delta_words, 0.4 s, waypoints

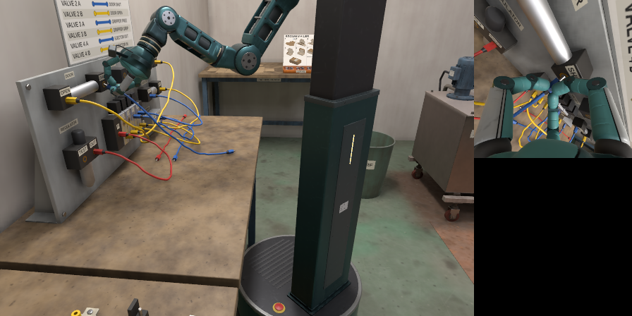R -362 202 935, -76 64 12, -18 -39 90, 9, tips 0 -15 137, 6 4 132, -14 8 137. Base. Camera 1290, -1 42 91, 100 2 0

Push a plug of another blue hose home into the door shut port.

R left 2 up 6 tipleft 1 close 9t500507496i503497501m508492493 B500500500
